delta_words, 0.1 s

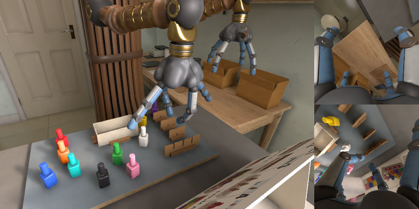R 61 286 450, -1 100 0, 57 1 -82, 26, tips 0 -22 179, 146 0 158, 0 23 179, -146 0 158. L 335 228 793, 0 100 -1, -79 -1 -61, 195, tips 0 110 179, 110 0 179, 0 -110 179, -110 0 179. Camera 445, 1 49 87, 100 -2 0

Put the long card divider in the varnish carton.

R right 19 down 8 away 2 cw 4 close 1t500500500i500500500m500500500r500500500 L right 0
